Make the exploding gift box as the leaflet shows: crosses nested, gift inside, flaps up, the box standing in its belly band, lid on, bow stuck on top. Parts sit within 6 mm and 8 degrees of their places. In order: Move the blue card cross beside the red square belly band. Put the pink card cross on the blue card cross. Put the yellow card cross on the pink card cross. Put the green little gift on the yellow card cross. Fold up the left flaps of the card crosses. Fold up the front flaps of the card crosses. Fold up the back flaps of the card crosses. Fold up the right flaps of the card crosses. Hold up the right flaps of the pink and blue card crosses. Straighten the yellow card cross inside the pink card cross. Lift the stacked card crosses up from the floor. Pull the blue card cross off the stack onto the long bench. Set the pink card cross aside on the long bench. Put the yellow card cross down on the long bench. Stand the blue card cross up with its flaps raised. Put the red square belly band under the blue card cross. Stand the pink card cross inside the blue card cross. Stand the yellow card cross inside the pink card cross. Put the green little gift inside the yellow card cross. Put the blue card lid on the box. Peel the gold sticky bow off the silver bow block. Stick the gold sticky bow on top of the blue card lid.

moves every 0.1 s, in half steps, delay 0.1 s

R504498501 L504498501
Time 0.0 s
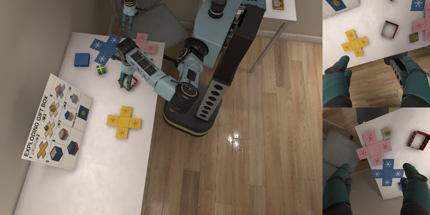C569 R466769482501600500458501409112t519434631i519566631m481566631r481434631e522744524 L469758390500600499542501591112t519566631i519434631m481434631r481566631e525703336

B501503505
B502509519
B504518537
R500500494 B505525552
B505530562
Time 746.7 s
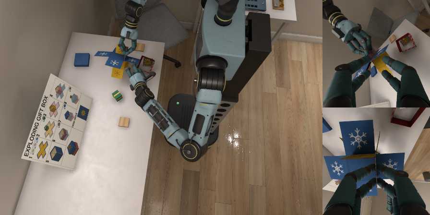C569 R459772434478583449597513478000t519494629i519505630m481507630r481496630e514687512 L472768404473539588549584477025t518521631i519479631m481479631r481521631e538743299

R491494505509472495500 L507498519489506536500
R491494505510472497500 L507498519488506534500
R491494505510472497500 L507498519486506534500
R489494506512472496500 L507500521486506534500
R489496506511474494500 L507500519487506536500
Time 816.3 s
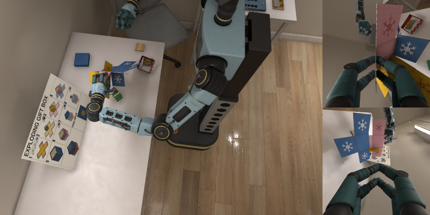C569 R452764465459526413465407489000t519502626i519507631m481504630r481498628e548731528 L434764392503528596528592472000t519504630i519494630m481495630r481505630e507746322

hold
hold
hold
hold
hold
hold
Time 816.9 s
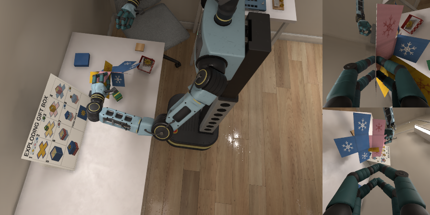C569 R452764465459526413465407489000t519502626i519507631m481504630r481498628e548731528 L434764392503528596528592472000t519504630i519494630m481495630r481505630e507746322

R507506493494504501500 L500488498
R514514484488508502500t500509494i500472480m500475482r500522485e519528491 L496474499
R522524471482514502500t500490502i500495494m500498496r500499498 L490456499
R529532462476520505500t500474505i500517500m500520501r500477503e547562473 L488442500
R533536457473524506500t500475504i500522500m500524501r500474503 L486432500
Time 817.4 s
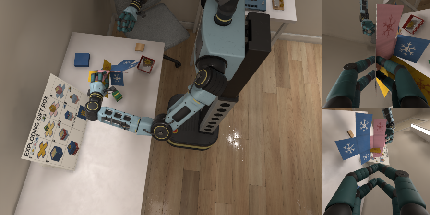C569 R454766462454520413465406497000t519496627i519507630m481506629r481496628e550734528 L433759392503528596528592472000t519504630i519494630m481495630r481505630e506745321

R536540457470524504500t500480503e564582451 L486430500
R536540455470524504500 L486434500
R536542453470524504500i500505500e568590422 L490444499e480476499
R534540453469526506500t500498500 L492458499
R534540455468526504500e570584394 L494470499
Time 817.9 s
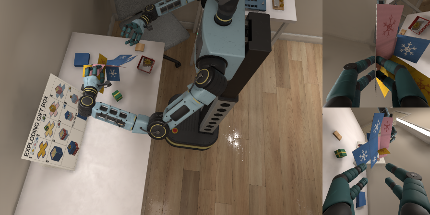C569 R460774453440501420470407522040t519472632i519528631m481529631r481472631e563749518 L430746392503529596528592472000t519504630i519494630m481495630r481505630e502741321

R534542455470526504500r500499500
R536544455470526504500e565564372 L500492500
R534542455470526504500e560554363
R532538453471524506500
R508524453476520503500e520530382
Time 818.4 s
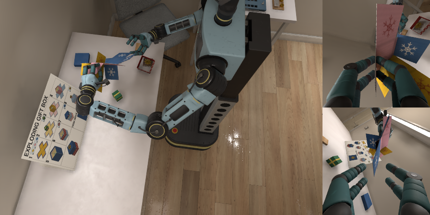C569 R467782444427483434479414546042t519471631i519529631m481529631r481471631e577764495 L429744392503528596528592472000t519504630i519494630m481495630r481505630e501739321

R481506452484514502500 L502498500
R453488452
R439476452
R436474456
R443474463
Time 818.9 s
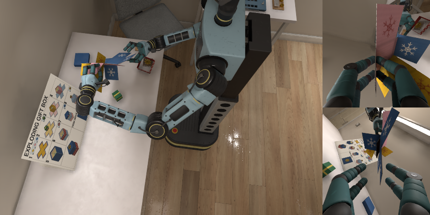C569 R460782434422476442484418555042t519471631i519529631m481529631r481471631e575769477 L429744392503528596528592472000t519504630i519494630m481495630r481505630e501739321

R456478472
R469482480
hold
hold
R500498500
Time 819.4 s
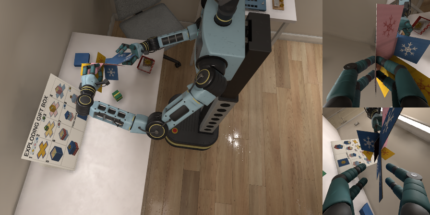C569 R452779429422476442484418555042t519471631i519529631m481529631r481471631e567770474 L429744392503528596528592472000t519504630i519494630m481495630r481505630e501739321

hold
hold
hold
R502498502
L505498503
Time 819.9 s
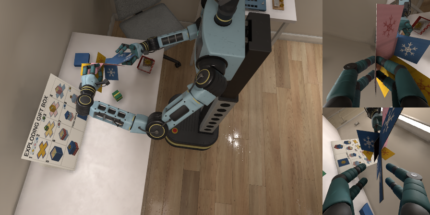C569 R452779429422476442484418555042t519471631i519529631m481529631r481471631e567770474 L429744392503528596528592472000t519504630i519494630m481495630r481505630e501739321

R503498504
hold
hold
hold
hold
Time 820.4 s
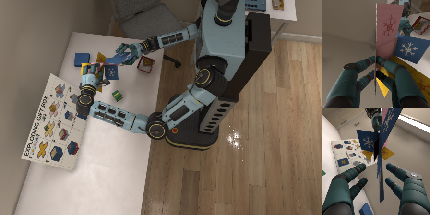C569 R452779429422476442484418555042t519471631i519529631m481529631r481471631e567770475 L429744392503528596528592472000t519504630i519494630m481495630r481505630e501739321

hold
Rt500506500i500495500m500495500r500505500
hold
Rt500506500r500505500
Rt500506500i500496500m500495500r500505500
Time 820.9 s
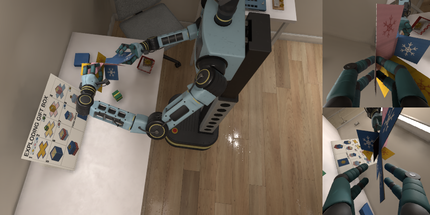C569 R452779429422476442484418555033t519476631i519525631m481525631r481475631e567770475 L429744392503528596528592472000t519504630i519494630m481495630r481505630e501739321

Rt500506500i500496500m500496500r500505500
Rt500506500i500496500m500496500r500505500
Rt500506500i500496500m500496500r500505500
Rt500506500i500496500m500496500r500505500
Rt500506499i500496500m500496500r500505500
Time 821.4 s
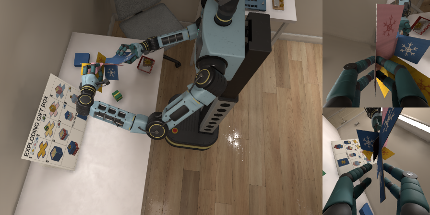C569 R452779429422476442484418555019t519485631i519520631m481520631r481482631e567770475 L429744392503528596528592472000t519504629i519494630m481495630r481505630e501739321

Rt500506499i500496500m500496500r500505500
Rt500505500i500496500m500496500r500505500
Rt500504500i500496500m500496500r500505500
Rt500504500i500496500m500496500r500505500
Rt500504500i500496500m500496500r500505500
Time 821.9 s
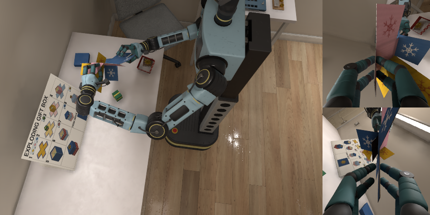C569 R452779429422476442484418555005t519493631i519514631m481514631r481489631e567770475 L429744392503528596528592472000t519504629i519494630m481495630r481505630e501739321

Ri500496500m500496500r500505500
Ri500501500m500501500r500505500
Rt500506497i500490496m500490496r500510495
Rt500516490i500475486m500476486r500524485
Rt500524483i500463474m500464475r500533473
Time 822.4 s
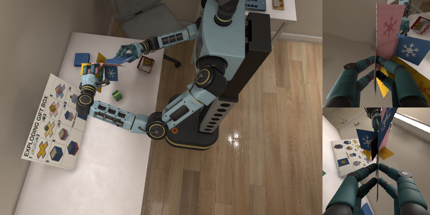C569 R452779429422476442484418555000t519497630i519510630m481509630r481496630e567770475 L429744392503528596528592472000t519504629i519494630m481495630r481505630e501739321

Rt500524483i500463473m500465474r500533472
Ri500464473
hold
hold
Lt500478486i499535473r499467475
hold
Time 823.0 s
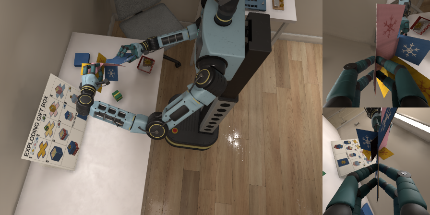C569 R452779429422476442484418555000t519498629i519509630m481508629r481497629e567770474 L429744392503528596528592472000t519504629i519494630m481495630r481505630e501739321

R503496504502498500500 L502502502502500500500
R501490510506498499500 L504506501
R499478520514496496500 L508516501506498497500
R496466531521494493500 L512524500508496497500
R495456537527492492500 L516532502508496499500
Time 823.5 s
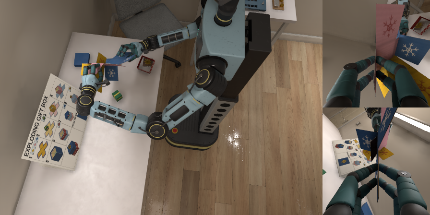C569 R452778430423479440482417552000t519498629i519509630m481508629r481497629e567770478 L429745392503527596529592473000t519504629i519494630m481495630r481505630e501739321

R493452539529490492500 L519536504508496499500
R491450538529490492500t500523484r500532474 L519540505508496499500
R489446536529490492500 L519542507510498497500
R488446532529490490500 L519542509510498499500
R488448532529490490500 L519542509510498499500
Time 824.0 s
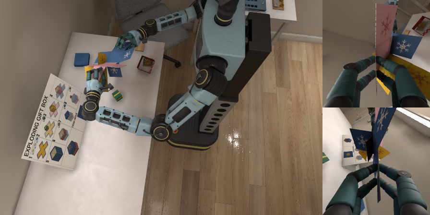C569 R451770439426497433474409533000t519498629i519508629m481508629r481497629e563762501 L431751390499521598532593481000t519503629i519493630m481495630r481505630e506744321

R490454532527492490500e437390612 L519538509508498499500
R492460531525492493500 L517534510508498499500
R496468527521494493500 L515526508506498499500
R497476523517496494500 L511518505506498499500
R500484518512498496500 L508510501
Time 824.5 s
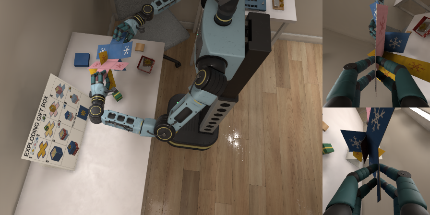C569 R449762445431513429468406514000t519498629i519508629m481508629r481497629e552742523 L434758392498514599533593487000t519504629i519494630m481495630r481505630e510749322

hold
hold
L501500494
hold
hold
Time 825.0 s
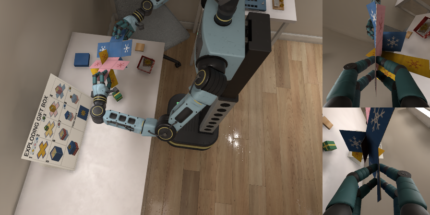C569 R448760447432518429466406509000t519498629i519508630m481508629r481497629e550736526 L435760392498513599534593489000t519504629i519494630m481495630r481505630e511750322

hold
hold
R503498506
R503498510
R504498514i500464473m500465473r500531475
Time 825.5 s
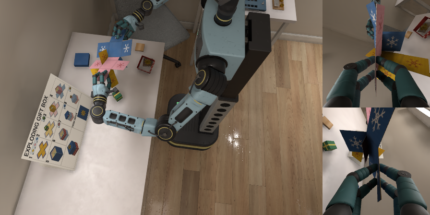C569 R448760447432518429466406509000t519498629i519508630m481508629r481497629e550736526 L435760392498513599534593489000t519504629i519494630m481495630r481505630e511750322

R504498514
R506500513 L501498494
R506500513
hold
R504498512 Lt500479486i499535472m499533474r499467474
